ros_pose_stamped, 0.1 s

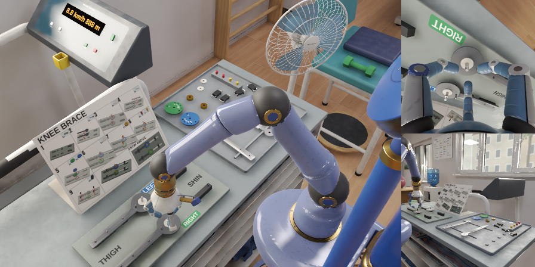R 413 297 69, 0 0 -100, 0 100 0, 38, tips 0 -27 132, 23 14 132, -23 13 132. Base. Camera -87 742 1138, 44 -53 -72, -76 -65 1
pose: {position: {x: 0.4128, y: 0.2965, z: 0.0692}, orientation: {x: 0.000, y: 1.000, z: 0.000, w: 0.000}}
gripper: {position: 0.0377}
thumb: {thumb_x: 0.0000, thumb_y: -0.0269, thumb_z: 0.1320}
index: {index_x: 0.0232, index_y: 0.0138, index_z: 0.1323}
middle: {middle_x: -0.0232, middle_y: 0.0134, middle_z: 0.1323}
base: {forward: 0.0000, left: 0.0000, turn_left: 0.000}

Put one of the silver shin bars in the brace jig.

pose: {position: {x: 0.4117, y: 0.2963, z: 0.0813}, orientation: {x: 0.000, y: 1.000, z: 0.000, w: 0.000}}
gripper: {position: 0.0374}
thumb: {thumb_x: 0.0000, thumb_y: -0.0273, thumb_z: 0.1320}
index: {index_x: 0.0234, index_y: 0.0131, index_z: 0.1322}
middle: {middle_x: -0.0232, middle_y: 0.0136, middle_z: 0.1322}
base: {forward: 0.0000, left: -0.0001, turn_left: 0.000}
